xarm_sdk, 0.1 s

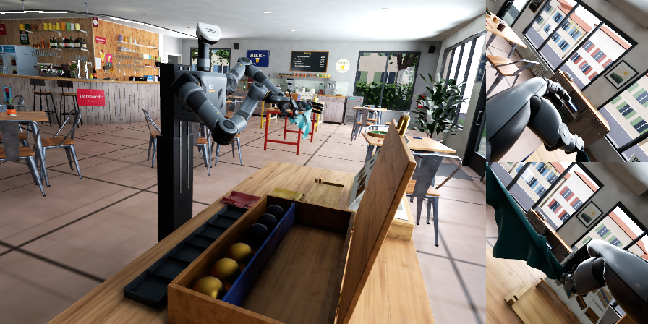R 516 65 327, 50 0 -87, 84 25 48, 0, tips 19 47 120, 25 60 126, 6 54 124, -13 51 121. L 573 442 359, 80 -59 -11, -60 -80 0, 71, tips 16 -2 123, 28 -90 124, 6 -90 124, -16 -90 121. Base. Camera 848 -1445 495, -34 90 -26, 93 37 6
right.set_servo_cartesian([516.4, 65.1, 327.4, 151.0, 7.2, 102.4])
right.set_gripper_position(0)
right.move_thumb(19.4, 47.2, 120.4)
right.move_index(24.7, 60.1, 125.5)
right.move_middle(5.6, 54.3, 123.6)
right.move_ring(-12.9, 50.8, 121.1)
left.set_servo_cartesian([573.2, 441.8, 359.0, -179.9, -83.7, -36.7])
left.set_gripper_position(631)
left.move_thumb(16.4, -2.2, 123.3)
left.move_index(27.5, -89.9, 124.4)
left.move_middle(5.6, -90.1, 124.5)
left.move_ring(-16.5, -90.2, 121.1)
base.move(0.0, 0.0, 0.0)

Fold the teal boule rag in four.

right.set_servo_cartesian([516.9, 62.1, 326.6, 151.1, 7.5, 102.2])
right.move_thumb(22.0, 71.9, 105.7)
right.move_index(22.4, 35.5, 114.6)
right.move_middle(5.6, 46.2, 118.8)
right.move_ring(-13.0, 50.7, 121.1)
left.set_servo_cartesian([573.1, 448.0, 360.8, -179.0, -83.9, -37.5])
left.set_gripper_position(485)
left.move_thumb(18.4, -19.2, 123.3)
left.move_index(27.2, -90.0, 124.4)
left.move_middle(5.6, -90.3, 124.5)
left.move_ring(-16.2, -90.4, 121.1)
base.move(0.1, 0.0, 0.0)
